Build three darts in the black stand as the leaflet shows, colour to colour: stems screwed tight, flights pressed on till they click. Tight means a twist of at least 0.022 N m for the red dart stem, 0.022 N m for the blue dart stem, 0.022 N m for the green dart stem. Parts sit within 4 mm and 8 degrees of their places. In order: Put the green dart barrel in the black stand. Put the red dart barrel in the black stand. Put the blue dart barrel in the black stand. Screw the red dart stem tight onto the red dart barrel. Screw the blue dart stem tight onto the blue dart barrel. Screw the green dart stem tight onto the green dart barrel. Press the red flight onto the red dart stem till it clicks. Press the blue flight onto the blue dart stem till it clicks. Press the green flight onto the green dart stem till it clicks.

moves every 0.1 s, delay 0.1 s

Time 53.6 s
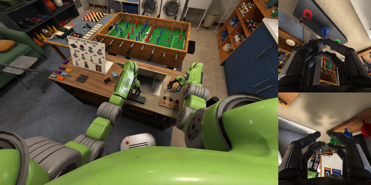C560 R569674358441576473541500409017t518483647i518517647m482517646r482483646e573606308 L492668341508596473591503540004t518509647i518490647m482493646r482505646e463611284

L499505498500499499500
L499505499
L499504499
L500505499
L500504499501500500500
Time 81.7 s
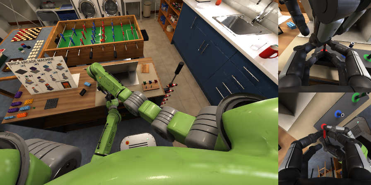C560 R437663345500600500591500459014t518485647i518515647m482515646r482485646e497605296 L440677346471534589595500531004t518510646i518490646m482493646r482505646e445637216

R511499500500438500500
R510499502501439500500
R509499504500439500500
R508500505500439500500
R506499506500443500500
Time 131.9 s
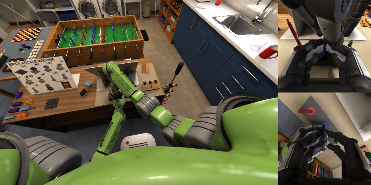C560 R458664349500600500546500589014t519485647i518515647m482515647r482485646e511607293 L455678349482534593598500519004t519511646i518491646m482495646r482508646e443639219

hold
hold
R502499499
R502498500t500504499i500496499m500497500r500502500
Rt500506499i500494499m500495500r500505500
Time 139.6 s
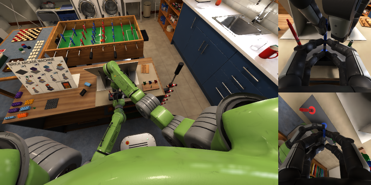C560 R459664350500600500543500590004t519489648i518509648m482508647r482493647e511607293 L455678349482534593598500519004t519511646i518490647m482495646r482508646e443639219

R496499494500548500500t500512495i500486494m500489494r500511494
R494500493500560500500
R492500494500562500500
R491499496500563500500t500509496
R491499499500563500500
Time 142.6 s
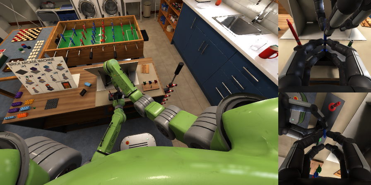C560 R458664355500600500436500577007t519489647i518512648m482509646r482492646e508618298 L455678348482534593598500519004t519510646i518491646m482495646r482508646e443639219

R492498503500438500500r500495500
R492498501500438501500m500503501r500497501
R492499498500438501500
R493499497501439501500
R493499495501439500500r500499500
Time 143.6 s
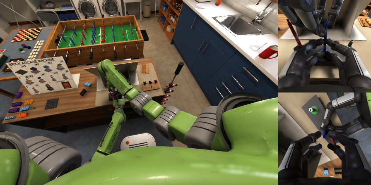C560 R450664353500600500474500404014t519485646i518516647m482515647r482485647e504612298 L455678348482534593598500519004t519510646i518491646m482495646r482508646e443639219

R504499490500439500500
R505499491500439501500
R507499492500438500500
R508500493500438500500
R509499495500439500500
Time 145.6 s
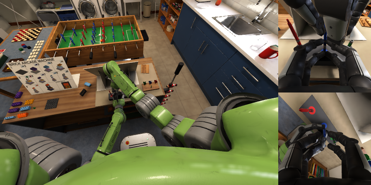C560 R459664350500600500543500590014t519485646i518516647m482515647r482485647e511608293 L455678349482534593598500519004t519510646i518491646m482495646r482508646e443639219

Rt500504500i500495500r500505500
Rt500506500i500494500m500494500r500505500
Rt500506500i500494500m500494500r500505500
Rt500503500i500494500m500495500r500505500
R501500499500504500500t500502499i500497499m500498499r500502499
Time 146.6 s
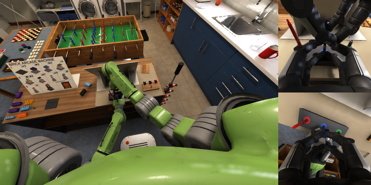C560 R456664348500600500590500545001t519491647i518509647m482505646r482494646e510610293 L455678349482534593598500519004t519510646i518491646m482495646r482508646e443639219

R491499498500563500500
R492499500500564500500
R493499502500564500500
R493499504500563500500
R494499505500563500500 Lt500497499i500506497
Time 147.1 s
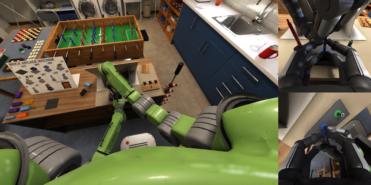C560 R452664348500600500579500439001t519491647i518508647m482505646r482494646e506612294 L455678348482534593598500519003t519510646i518491646m482495646r482508646e443639219

R496499507500563500500
R499499508500563500500
R501499508500563500500
R503499508500564500500
R505499508500564500500
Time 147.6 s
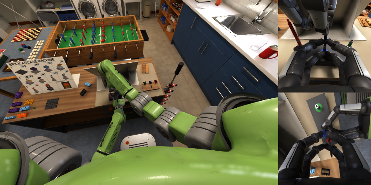C560 R450664352500600499479499402001t518491647i518508647m482505646r482494646e504613298 L455678348482534593598500519004t519511646i518491646m482495646r482508646e443639219

R507499507500563500500
R508499505500563499500
R509499504500563499500
R510499502500563500500
R511499500501563500500
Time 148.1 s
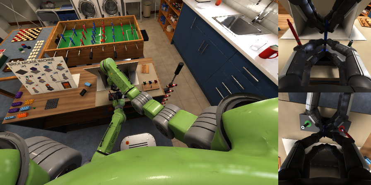C560 R454664356500600500403500476001t518491647i518509647m482505646r482494646e505614300 L455678348482533593598500519004t519511646i518491645m482495646r482508646e443639219

R511500497500563500500
R510500495500563500500
R508499494500563500500
R507499493500559500500
R505499494500538500500
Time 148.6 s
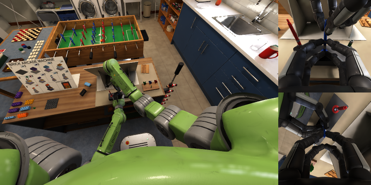C560 R458664354500600500436500577001t518492647i518509647m482505646r482494646e508618298 L455678348482533593598500519004t519511646i518491646m482495646r482508646e443639219

R502499497500516500500
hold
hold
Rt500507497i500490496m500492496r500508497 Lt500497499i500504499m500505498r500496498
Rt500502499i500497499m500497499r500503499 Lt500499500i500501500m500502500r500499500
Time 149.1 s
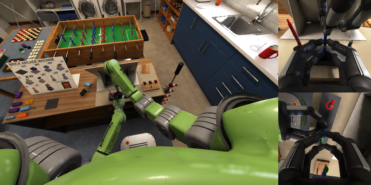C560 R459664354500600500456500590001t518492647i518509647m482505646r482494646e508620297 L455678348482534593598500519004t519511646i518491646m482495646r482508646e443639219

R501499500500493500500t500499500i500501500m500501500r500499500 L501500500t500501500i500499500m500499500r500501500
R500500501500483500500t500498500i500501500m500501500r500499500 L500500502i500499500m500501500r500498500
R497500503500466500500t500498500i500501500m500502500r500498500 Lt500496498i500505498m500506497r500494497
R495500505500451500500t500498500i500502500m500502500r500498500 Lt500488495i500516493m500517491r500483492
R493500504500442500500t500495500i500505500m500507500r500494500 L501500499t500481491i500526486m500527484r500474485
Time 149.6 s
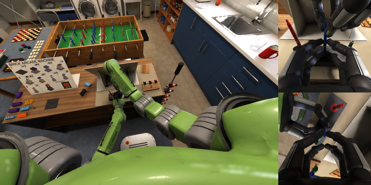C560 R458664355500600500429500570006t518489647i518511647m482507646r482491646e508619298 L455678349482534593598500519005t519511646i518490646m482495647r482508646e443639220

R493500503500441500500i500504499m500507500 Lt500481491i500527485m500529482r500473484
R492500501500441501500
R493500499500445501500t500499499
R496500499500464500500r500499500
R499499499500485500500m500501500
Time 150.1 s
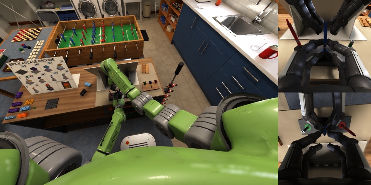C560 R454665356500600500402500478014t518485647i518515646m482514646r482486646e505615300 L455678349482534592598501519000t519509646i518492645m482495646r482506646e443639220

hold
hold
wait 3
R502499500
hold
hold
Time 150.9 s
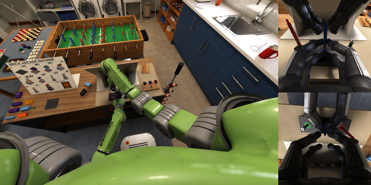C560 R453665356500600500404500472014t518485646i518515646m482515646r482486646e505614300 L455678349482534592598500519000t519509646i518493645m482495646r482506646e443639220

hold
R501500497501499500500
R500500495t500502500i500498500m500498500r500502500
Rt500504500i500495500m500495500r500504500
Rt500504500
Rt500504500i500495500m500495500r500504500
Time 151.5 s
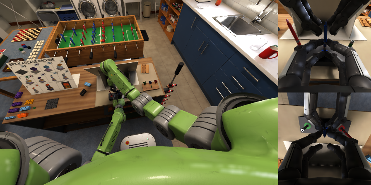C560 R453665355500600500404500472011t518486646i518513646m482513647r482487646e505615299 L455678349482534592598500519000t519509646i518493645m482495646r482506646e443639220

Rt500504500i500495500m500495500r500504500 Li500524486m500529481r500473483
Rt500504500i500495500m500495500r500504500
Rt500499500i500500499m500495500r500504500
R501500499t500501500i500498499m500499500r500502500
R502501499500503500500t500507497i500489495m500492496r500508496
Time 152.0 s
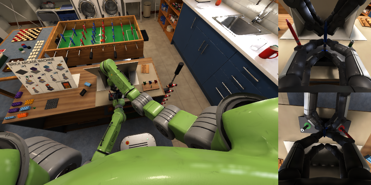C560 R453665355500600500404500472004t518490647i518510647m482507647r482492647e505615299 L455678349482534592598501519000t519509646i518493645m482495646r482506646e443639220

R504501499500516500500t500514494i500480491m500483490r500517491
R506501500500530501500t500517491i500475487m500477486r500522487
R507500499500538501500
R507500499500539500500m500479489
R507500498500539500500m500479488
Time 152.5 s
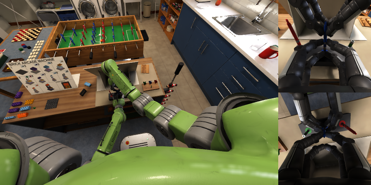C560 R455665355500600500400500506000t518492646i518508646m482504645r482494645e506617299 L455678349482534592598500519000t519508646i518493645m482495646r482506646e443639220

R507500497500539500500
R506500496500539500500
R505501496500537500500
R504501496500524500500
R502500498
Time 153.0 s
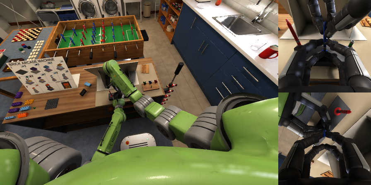C560 R458665354500600500427500568000t518492646i518508646m482504645r482494645e508619297 L455678349482534592598500519000t519508645i518492645m482495646r482506645e443639220

hold
hold
R501500499500500500500t501512495i500482492m500484492r500516492
Rt500504499i500494498m500494498r500506498
R500500500500493500500t500499500i500501500m500501500r500499500
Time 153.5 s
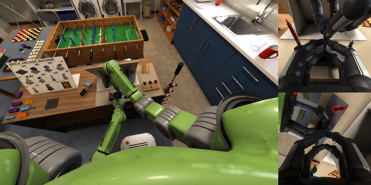C560 R458665354500600500433500574000t518492646i518508646m482505645r482494645e508619297 L455678349482534592598500519000t519508646i518492645m482495646r482506645e443639220

R499500501500484500500i500501500m500501500r500499500
R497500502500471500500t500498499i500502499m500502499r500498499
R495499502500460500500t500498499m500502499r500498499
R494498502501454500500t500495500i500505500m500506500r500495500
R494498501501453500500t501496501m500507501r500495501 Lt499484491i500524487m500530480
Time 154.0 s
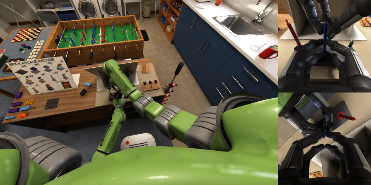C560 R456665354500600500407500537006t517488646i518511646m482508645r482491645e507618298 L455678349482534592598500519000t519508646i518493645m482495646r482506645e443639220

R494498500500454500500t501498501r500495501
R494498499500458500500r500497501
R497498499500472500500
R500499499500488500500m500501500
Rt500499500
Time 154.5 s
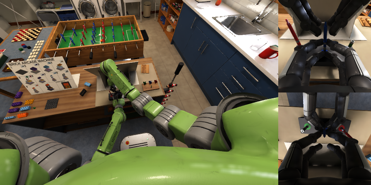C560 R453665355500600500404500472013t518486647i518515647m482514646r482486646e505615299 L455678349482534592598500519000t519508646i518493645m482495646r482506645e443639220

Rr500499500
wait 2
Rt500497500i500503500m500504500r500497500 Lt500492496i500512495m500517492r500485493
L501499498t499500500i500501500m500501500r500499500
L501498496t500501500i500499500m500499500r500501500
L502497493t500501500i500499500m500498500r500502500
L502497492t500501499i500499499m500497500r500503500
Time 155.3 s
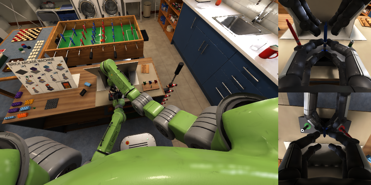C560 R453665355500600500404500472019t518482647i518517647m482518646r482483646e505615299 L455678349482534592598500519003t518510646i518491646m482495647r482506646e443639219

L502496492t500501499i500499499m500497500r500503500
L502497493t500507499i500492499m500489500r500508500
L502497495t500507501i500492501r500508501
L502498497t500505501i500494501r500507501
L502498498500500500500
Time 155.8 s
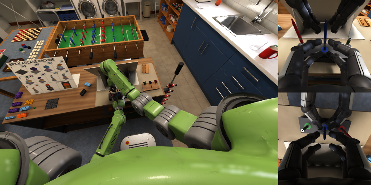C560 R453665355500600500404500472020t518482647i518518647m482518646r482482646e505615299 L455677345482534592598500519016t518516646i518485646m482486646r482514646e441638217

Lr500502500
hold
hold
L500500501
L500501503
L499502505
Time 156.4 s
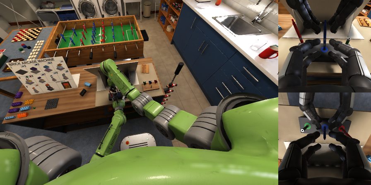C560 R453665355500600500404500472020t518482647i518518647m482518646r482482646e505615299 L456677345482534592598500518019t518518647i518483646m482482647r482518646e441638217

L499502507
L499502506
L500501504
hold
L501500500
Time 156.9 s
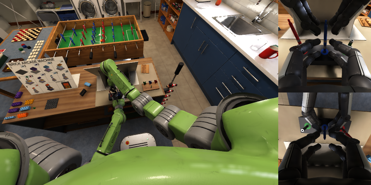C560 R453665355500600500404500472020t518482647i518518647m482518646r482482646e505615299 L455678348482534592598500518019t518518647i518483646m482482647r482518646e443639219

Lt500497500i500502500m500503500r500498500
Lt500495500i500504500m500505500r500496500
Lt500495500r500496500
Lt500495500i500504500m500505500r500496500
Lt500495500i500504500m500505500r500495500
Lt500495500i500504500m500505500
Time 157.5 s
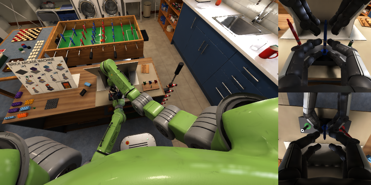C560 R453665355500600500404500472020t518482647i518518647m482518646r482482646e505615299 L455678348482534592598500519010t518512647i518486646m482487647r482514646e443639219

Lt500495500i500505500m500505500r500495500
Lt500500499i500500499m500505500r500495500
Lt500501499i500500499m500505500r500495500
Lt500498499i500502499m500501500r500498500
Lt500494498i500507498m500505497r500496497
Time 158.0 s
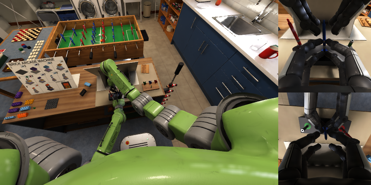C560 R453665355500600500404500472020t518482647i518518647m482518646r482482646e505615299 L455678348482534592598500519007t518510647i518488647m482493647r482508647e443639219

Lt500493498i500509497m500506496r500494496
Li500509497r500495497
Lt500493497i500511496m500508496r500492497
Lt500487494i500520491m500517492r500484492
Lt500480490i500529485m500525485r500475486
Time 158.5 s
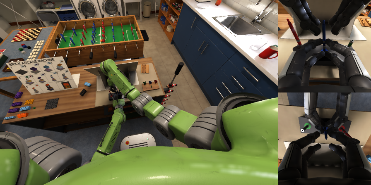C560 R453665355500600500404500472020t518482647i518518647m482518646r482482646e505615299 L455678348482534592598500519004t518508647i518489646m482495646r482507646e443639219

Lt500479489i500529484m500526484r500474485
hold
Lr500475485
hold
R500499499
R498499499
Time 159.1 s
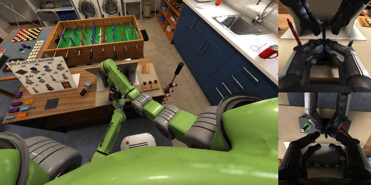C560 R453665355500600500404500472020t518482647i518518647m482518646r482482646e505615299 L455678348482534592598500519002t518507646i518490646m482496645r482505645e443639219

R496499500t500503500i500497500m500498500r500502500
Rt500505500i500495500m500496500r500505500
Rt500505500m500496500
Rt500505500i500495500m500496500r500505500
Rt500505500i500495500m500496500r500505500
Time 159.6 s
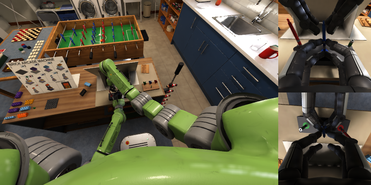C560 R452665355500600500404500472011t518487647i518514647m482515646r482486646e504614299 L455678348482534592598500519002t518507646i518490646m482496645r482505645e443639219

Rt500505500i500495500m500496500r500505500
Rt500503500i500495500m500496500r500505500
Rt500500499i500497500m500495500r500505500
Ri500500499r500505500
R501500499t500500499i500500499m500495500
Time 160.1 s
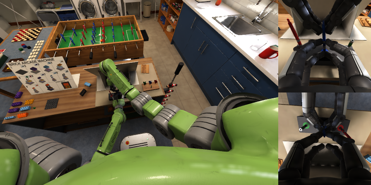C560 R452665355500600500404500472004t518489647i518509647m482509646r482493647e504614299 L455678348482534592598500519002t518507646i518490646m482496645r482505645e443639219

R501500499500502501500i500497499m500499500r500501500
R503500499500514501500t500507497i500488496m500491496r500509495
R506500499500527500500t500513494i500480491m500483491r500518490
R507500499500534500500t500518492i500476487m500477487r500523486
R507500499500535500500m500478488
